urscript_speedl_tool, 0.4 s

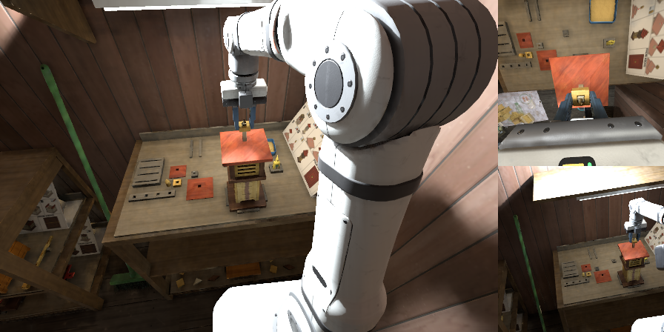R -14 365 513, -1 100 0, 99 1 15, 32. Head -6 46. Camera 722, 0 72 69, 100 0 0

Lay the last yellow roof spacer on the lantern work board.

speedl(in_tool([-0.001, 0.003, -0.023, 0.00, 0.00, 0.00]), a=5)
rq_move(191)
set_head([0.00, 0.00])
